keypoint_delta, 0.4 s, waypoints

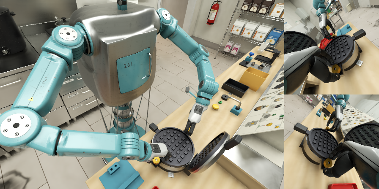R 81 598 261, 6 100 1, 96 -6 28, 40, tips 15 19 124, 20 74 126, 4 74 125. L 257 596 419, -3 100 -6, 44 6 89, 41, tips 15 -19 124, 21 -75 125, 4 -75 125. Base. Camera 1495, 3 67 74, 100 -4 0

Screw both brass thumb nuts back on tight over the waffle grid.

R503499496514500473477499543t500500500i500500500m500500500 L495500500476499501543500498t500500500i500500500m500500500 B500500500
